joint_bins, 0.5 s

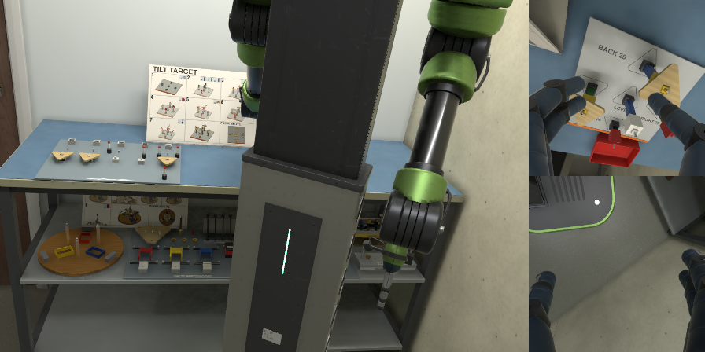R joints 0 -47 123 0 -104 0, 129 -220 758, 21 0 -98, 98 0 21, 126, tips 0 -75 146, 12 74 147, -12 74 147. L joints 15 38 77 38 -93 130, 693 308 1011, -1 -8 -100, 71 -71 5, 65, tips 0 42 145, 12 -41 146, -12 -40 147. Torso joints 653. Base. Camera -960 -184 1509, 86 28 -42, 36 -92 12

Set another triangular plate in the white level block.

128 128 128 128 128 128 255 128 128 128 128 128 128 128 128 128 145 96 177 144 108 56 130 128 128 128 128 128 128 128 128 128 128 128 128 128
